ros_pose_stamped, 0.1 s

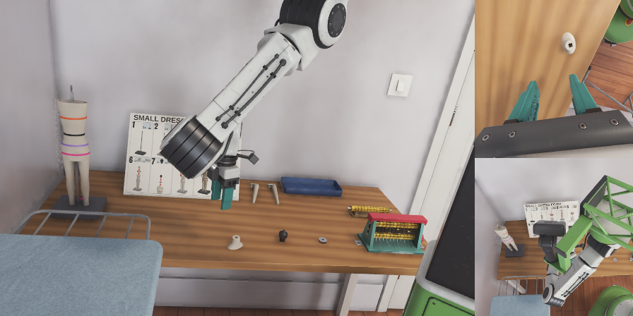R 533 -29 142, 0 0 -100, -91 42 0, 50. Base. Camera -2 776 683, 48 -79 -38, -82 -56 10
pose: {position: {x: 0.5330, y: -0.0290, z: 0.1416}, orientation: {x: -0.540, y: 0.841, z: 0.000, w: 0.003}}
gripper: {position: 0.0498}
base: {forward: 0.0000, left: 0.0000, turn_left: 0.000}

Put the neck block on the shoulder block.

pose: {position: {x: 0.4939, y: -0.0391, z: 0.1113}, orientation: {x: -0.562, y: 0.827, z: 0.000, w: -0.001}}
